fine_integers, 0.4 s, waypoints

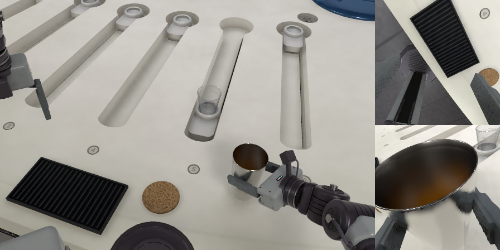R 326 -539 104, 88 31 -35, 33 -94 0, 74. L 519 -85 286, 0 0 -100, 0 -100 0, 104. Camera -92 -175 797, 63 -31 -71, -42 -91 2
32599,-53918,10385,-24003,-4086,-16639,7438,51941,-8490,28578,-31386,1,37,10400

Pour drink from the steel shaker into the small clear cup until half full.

41554,-53676,13385,-24376,-3156,-17132,6483,51945,-8375,28580,-31406,-3,15,10400
